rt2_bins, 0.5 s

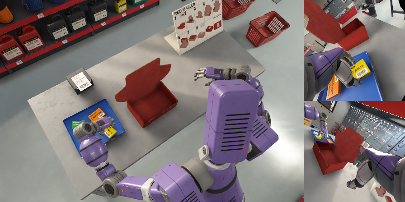R 401 -302 211, 28 20 -94, 76 56 34, 58, tips 15 11 125, 21 83 125, 4 83 125, -13 84 122. L 512 253 37, 1 -3 -100, -20 98 -3, 50, tips 16 -13 124, 21 -78 125, 4 -78 125, -13 -78 121. Base. Camera 89 331 1235, 32 -29 -90, -58 -81 6

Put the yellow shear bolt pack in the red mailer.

0 128 128 128 128 128 128 102 128 128 128 128 128 128 128 128 128 128 128 128 125 110 179 129 127 165 162 127 127 128 128 128 128 128 128 128 128 128 128 128 128 128
